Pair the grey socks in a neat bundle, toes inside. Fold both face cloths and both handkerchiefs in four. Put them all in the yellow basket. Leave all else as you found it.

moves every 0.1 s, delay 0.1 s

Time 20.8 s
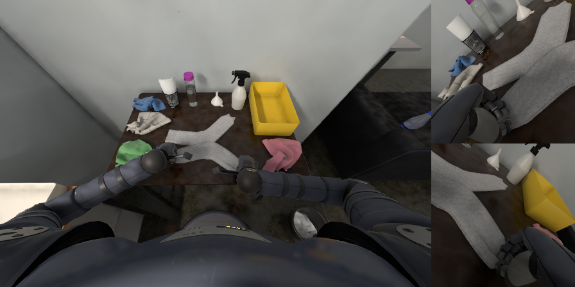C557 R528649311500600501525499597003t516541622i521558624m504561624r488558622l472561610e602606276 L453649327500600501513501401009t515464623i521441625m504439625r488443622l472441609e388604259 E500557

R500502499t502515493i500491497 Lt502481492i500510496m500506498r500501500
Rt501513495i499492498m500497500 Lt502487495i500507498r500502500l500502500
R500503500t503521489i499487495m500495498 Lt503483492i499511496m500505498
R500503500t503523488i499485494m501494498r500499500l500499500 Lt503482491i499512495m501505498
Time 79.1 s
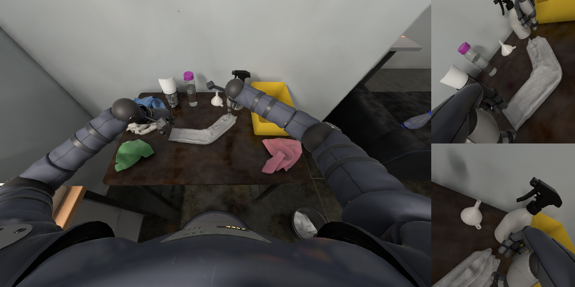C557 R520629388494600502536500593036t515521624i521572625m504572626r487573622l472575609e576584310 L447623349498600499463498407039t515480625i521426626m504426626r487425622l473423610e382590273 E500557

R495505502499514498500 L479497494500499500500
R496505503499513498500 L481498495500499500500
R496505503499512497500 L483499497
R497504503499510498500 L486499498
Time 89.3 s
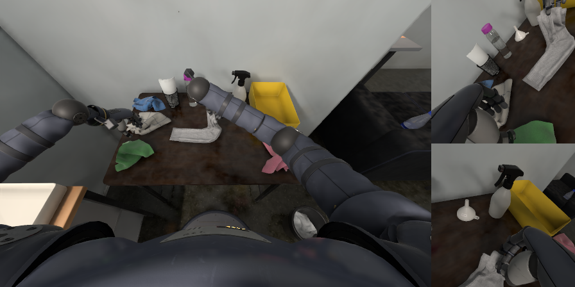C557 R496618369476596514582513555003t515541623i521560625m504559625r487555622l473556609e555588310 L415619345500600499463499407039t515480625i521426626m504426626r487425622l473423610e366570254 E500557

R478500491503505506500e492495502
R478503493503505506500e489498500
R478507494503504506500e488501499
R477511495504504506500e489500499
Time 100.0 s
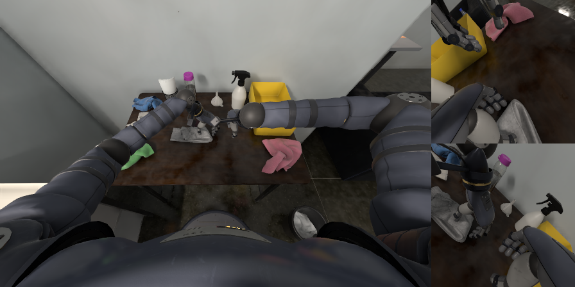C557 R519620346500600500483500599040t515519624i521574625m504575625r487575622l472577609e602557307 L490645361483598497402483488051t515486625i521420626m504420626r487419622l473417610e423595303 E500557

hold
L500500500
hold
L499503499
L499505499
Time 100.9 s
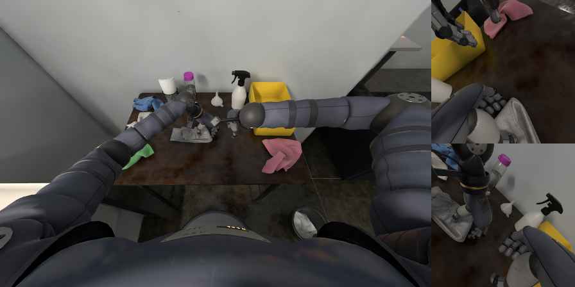C557 R519620346500600500483500599040t515519624i521574625m504575625r487575622l472577609e602557307 L490648361483599498402483488051t515486625i521421626m504420626r487419622l473417610e423596303 E500557

Li500499500
hold
hold
Li499498500m500499500
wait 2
L500502500t501498500i500501500m500501500r500507500l500506499
Lt501493499i500504500m500502500
L500502500500500501500t501487498i500506499m500504499
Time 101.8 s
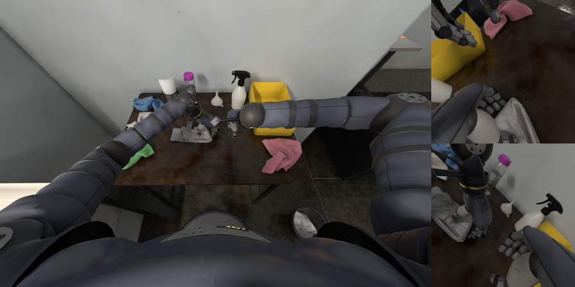C557 R519620346500600500483500599040t515520624i521574625m504575625r487575622l472577609e602557308 L490648361484599498402483488050t515486625i521421625m504420625r487422622l473421609e423596303 E500557

L499502500t501485498i500508499m500505499l500502500
Lt500488498i500507499m500505499r500503500l500503500
Lt499508501i500497501m500500501r500497500l500497500
L500501500t499505502i500498501m500499501r500503500l500503500
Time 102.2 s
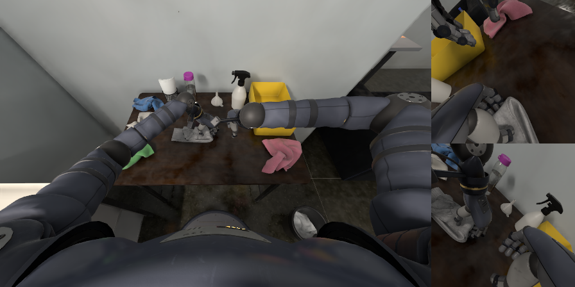C557 R519620346500600500483500599040t515520624i521574625m504575625r487575622l472577609e602557307 L489648361483598498402483489030t516472623i521429624m504426624r487427622l473425609e423596303 E500557

Lt500499500i500501500m500500501r500504500l500504500
R500500500 L500502500t501490499i500504500m500502500
Lt501490498
Lt501489497i500505499m500503499r500502500l500502500
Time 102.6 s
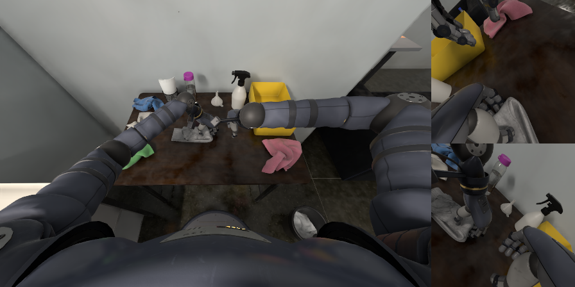C557 R519620346500600500483500599040t515519624i521574625m504575625r487575622l472577609e602557307 L490648361483599498402483488029t516472623i521430625m504426625r487430622l472428609e423596303 E500557

Lt500490498i500506499m500504500r500502500l500502500
Lr500502500l500502500
Lt500495499i500504500m500503500r500502500l500502500
Lt501495499i500504500m500503500r500503500l500503500
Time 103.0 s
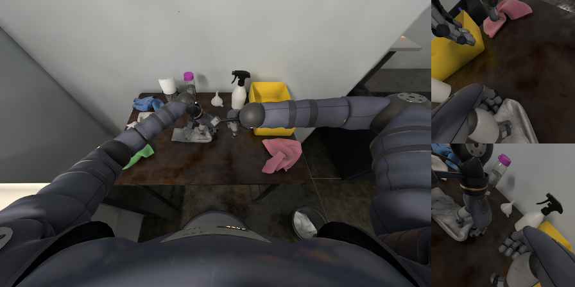C557 R519620346500600500483500599040t515520624i521574625m504575625r487575622l472577609e602557307 L489648361483598498402483488017t516464622i521434624m504430625r487432622l472430609e423596303 E500557

L500502500t501495499m500503500r500503500l500503500
Lt501494499i500504499r500503500l500503500
Li500504499m500503500r500503500l500503500
L500501500t500494498i500504499l500503500
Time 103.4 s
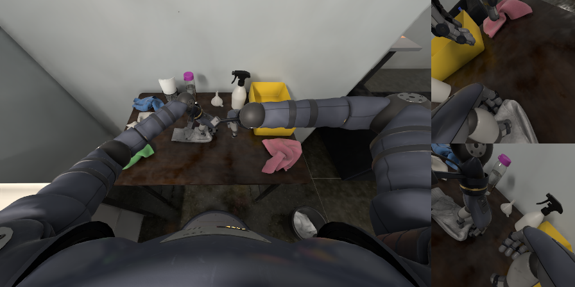C557 R519620346500600500483500599040t515520624i521574625m504575625r487575622l472577609e602557308 L489648361483598498402483488012t516462622i521437624m504433625r487436622l472434609e423596303 E500557

Lt500494498m500503499r500502500
Li500504499r500502500l500502500
hold
hold
L499497500500500498500t501494498
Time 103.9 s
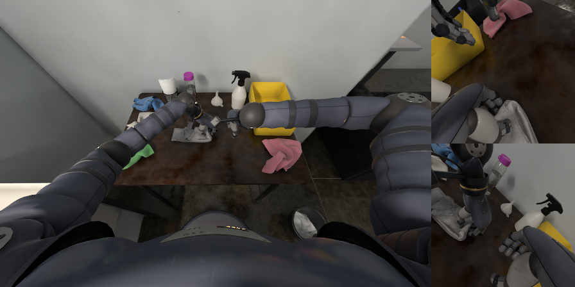C557 R519620346500600500483500599040t515520624i521574625m504575625r487575622l472577609e602557308 L489648361483598498402482488009t516461622i521439624m504436624r487439622l472437609e423596303 E500557

L499493500500501497500
L498489500501501495500
L497485500501501494500m500501500
L496483500501502493500
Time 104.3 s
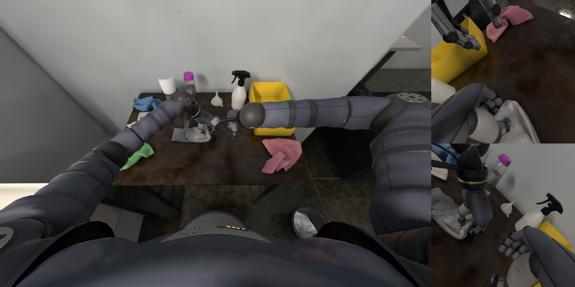C557 R519620346500600500483500599040t515519624i521574625m504575625r487575622l472577609e602557307 L489644361489599499401489490008t516460621i521439624m504436624r487439622l472437609e420596301 E500557

L495483500501502492500
L492483500500502491500
L490484500500502491500
L487485501501502491500t500495499
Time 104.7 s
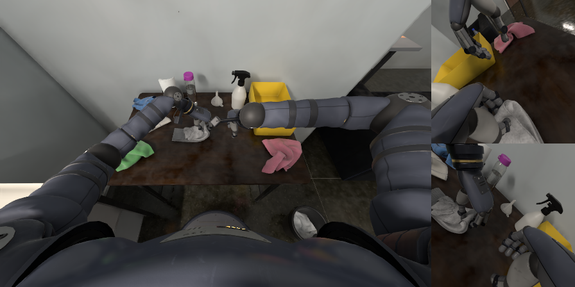C557 R519620346500600500483500599040t515519624i521574625m504575625r487575622l472577609e602557307 L486636361502600500400502493007t516460621i521439624m504436624r487439622l472437609e415596299 E500557

L485486501501503491500
L483489501500503490500m500501500r500501500
L483493501500502490500t500495498i499504499m500502500l500501500
L482496501500502491500t500494498i499505499
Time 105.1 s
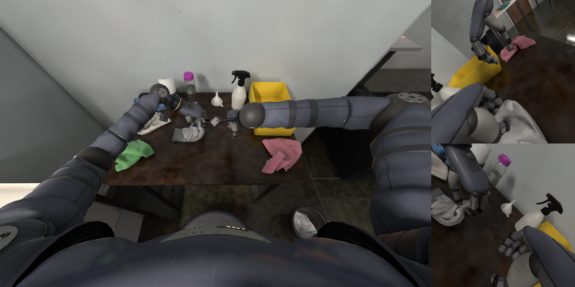C557 R519620346500600500483500599040t515520624i521574625m504575625r487575622l472577609e602557307 L479631362517598501402517497007t516459622i521438624m504436624r487439622l472437609e409596296 E500557

L481497501500503491500r500501500
L480498501500503490500
L480500500500503491500m500502499r500501500l500501500
L480500501500503491500
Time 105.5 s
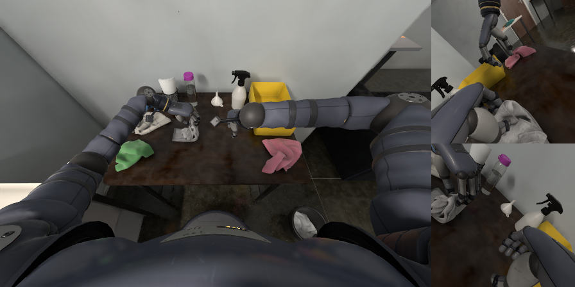C557 R519620346500600500483500599040t515519624i521574625m504575625r487575622l472577609e602557307 L471630362531595500405531501006t516459622i520438625m504437625r487440622l472438609e406598292 E500557

L481501501499504491500
L482504501499504492500
L483506501499503493500
L484508500499503494500
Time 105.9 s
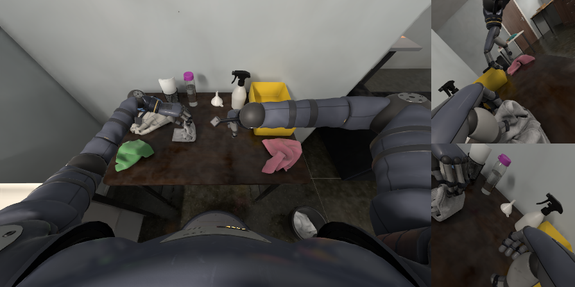C557 R519620346500600500483500599040t515519624i521574625m504575625r487575622l472577609e602557307 L463632362543590497410544506006t516459622i520438625m504437624r487440622l472439609e406598292 E500557

L486509500500503494500
L490508501500503495500
L493507501500502497500
L496504500
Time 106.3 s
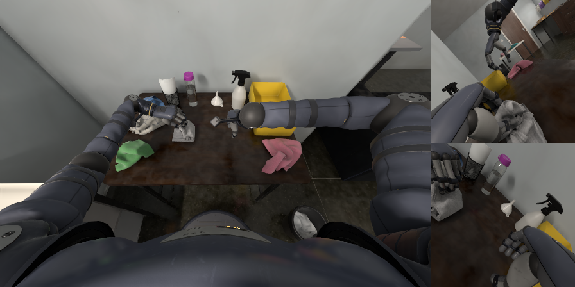C557 R519620346500600500483500599040t515519624i521574625m504575625r487575622l472577609e602557307 L459635362550586495414550509006t516459622i520438625m504437624r487440622l472439609e408598294 E500557

hold
hold
hold
L498501500499501499500
L495503500499501497500
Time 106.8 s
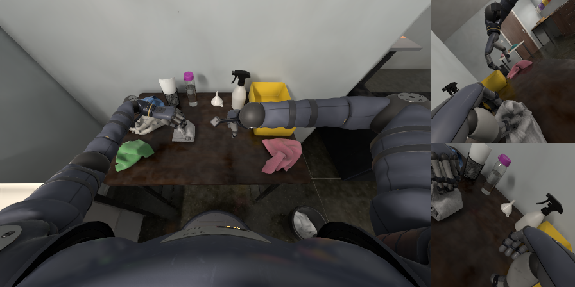C557 R519620346500600500483500599040t515519624i521574625m504575625r487575622l472577609e602557307 L458635362550586495414550509006t516459622i520438625m504437624r487440622l472439609e409597294 E500557

L493505500499501496500
L491507499499501496500
L492508500500501496500
L493509499500501497500
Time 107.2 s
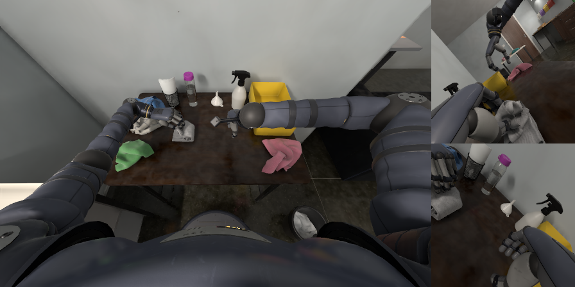C557 R519620346500600500483500599040t515519624i521574625m504575625r487575622l472577609e602557307 L456637362555584493417555510006t516459622i520438625m504437624r487440622l472439609e410597295 E500557

L494510499500501498500
L495510499500500499500
L497508499
L498506499
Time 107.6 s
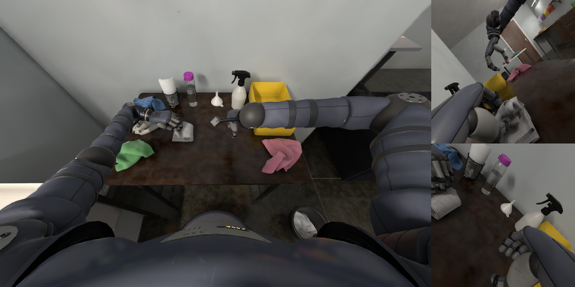C557 R519620346500600500483500599040t515520624i521574625m504575625r487575622l472577609e602557307 L453641362558581492419558510006t516459622i520438625m504437624r487440622l472439609e412596298 E500557

L499504500
hold
hold
hold
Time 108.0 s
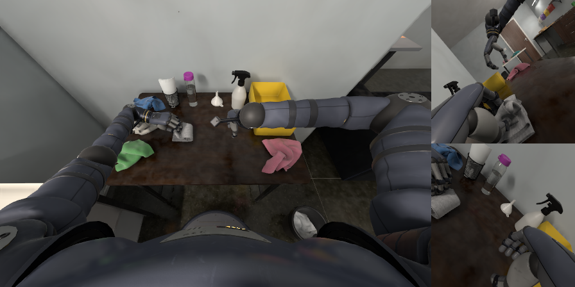C557 R519620346500600500483500599040t515519624i521574625m504575625r487575622l472577609e602557307 L452643362558581492419558510006t516459622i520438625m504437624r487440622l472439609e413596298 E500557

hold
L500500500500500499500
Lt501495499
L500499500t500497499i500504499m500501500
Lt500498499
L499499500t500502500i500501500m500499500r500499500l500498500
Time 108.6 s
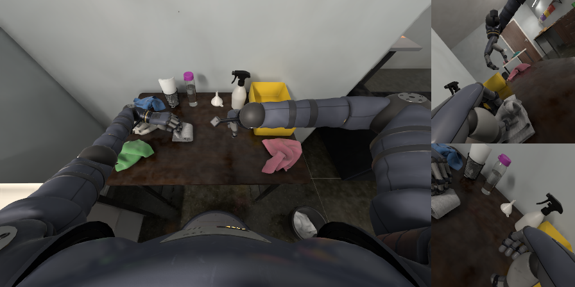C557 R519620346500600500483500599040t515519624i521574625m504575625r487575622l472577609e602557307 L452643362558581492420559510007t516460622i520438625m504437624r487440622l472439609e413596298 E500557

L498499500t500508501i501498500m500498500r500495500l500495500
L497498500t499516502i501491501m500492501r500488499l500489501
L496497500t499516502i500490501m500492501r501491499l500489500
L491495501r500493500
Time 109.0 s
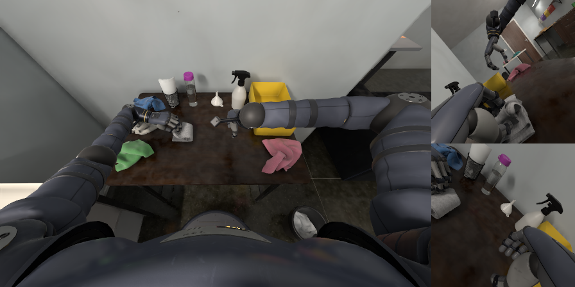C557 R519620346500600500483500599040t515520624i521574625m504575625r487575622l472577609e602557307 L452643362558581492420559510018t515468623i521436625m504434625r487435622l472434609e413596298 E500557

L486494501500500501500t500504500i500497500r500497500
L483493501500500502500
L481492501500500502500t500502500i500498500m500498500r500497500l501497500
L482491500500499503500t500503500i500497500m500497500r500497500
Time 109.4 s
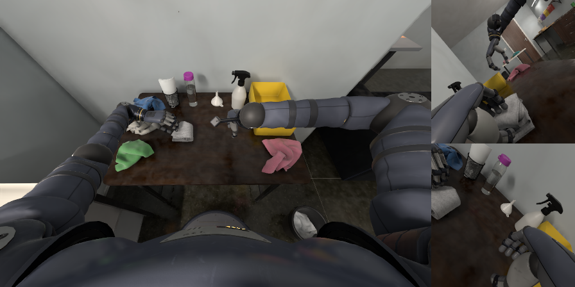C557 R519620346500600500483500599040t515519624i521574625m504575625r487575622l472577609e602557307 L445640362557582493419557510035t515478624i521428626m504428625r487428621l472426609e410592299 E500557

L485490499500498503500
L487489498500496504500l500499500
L487488497500493505500e475503480
L488488496499491506500e473503475
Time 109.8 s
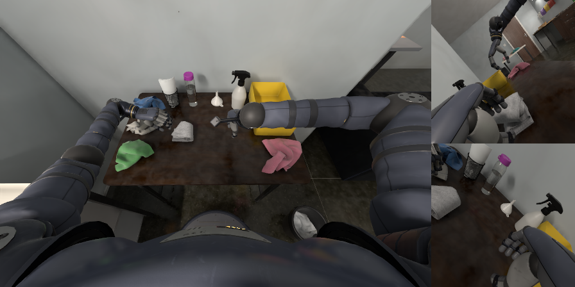C557 R519620346500600500483500599040t515519624i521574625m504575625r487575622l472577609e602557307 L438635362552585495415552506040t514481624i521425626m504425626r487425621l473423609e402593293 E500557

L489487495499489506500e473503473
L489485495499487507500
L489484494499485508500
L491485494500484508500
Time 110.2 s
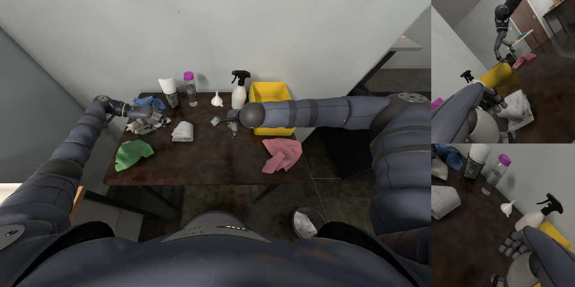C557 R519620346500600500483500599040t515520624i521574625m504575625r487575622l472577609e602557307 L433630360544590501411544492040t515481624i521425626m504425626r487425621l473423609e393593284 E500557

L492486494500485508500
L494487495499488506500
L497490496499491504500
L499495498500495502500
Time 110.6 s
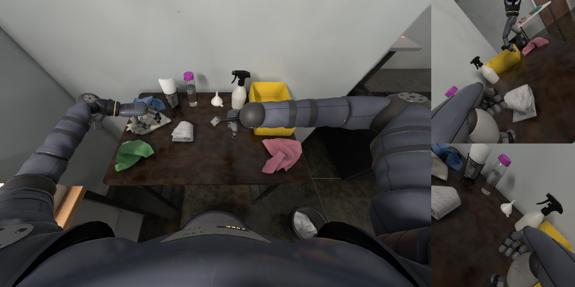C557 R519620346500600500483500599040t515520624i521574625m504575625r487575622l472577609e602557308 L429623358531595509410532470040t515481624i521425626m504425626r487425621l473423609e382590272 E500557

hold
hold
R498500501501497500500 L500500500
R495500502502494501500
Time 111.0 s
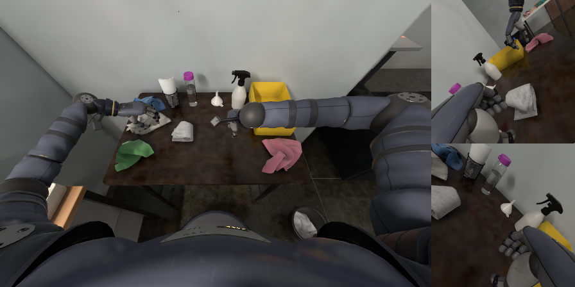C557 R519620346500600500483500599040t515519624i521574625m504575625r487575622l472577609e602557307 L429623358530595510411531468040t515481624i521425626m504425626r487425621l473423609e381590271 E500557

R492500502502492501500
R490500503503490501500t500498500i500502500m500502500r500502500l500502500
R488500504503488502500
R487500504503487502500r500502500e499497501
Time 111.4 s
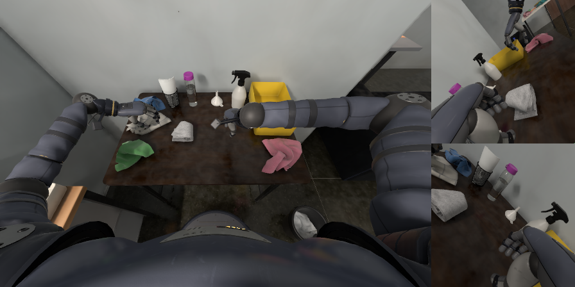C557 R515620348499600504469495595042t515519624i521575625m504576625r487576622l472578609e602558307 L429623358530595510411532468040t515481624i521425626m504425626r487425621l473423609e381590271 E500557

R486500504504487502500
R485500505504487502500
R485501504503487502500
R485501505503487502500t500496500i500503500m500503500r500503500l500503500
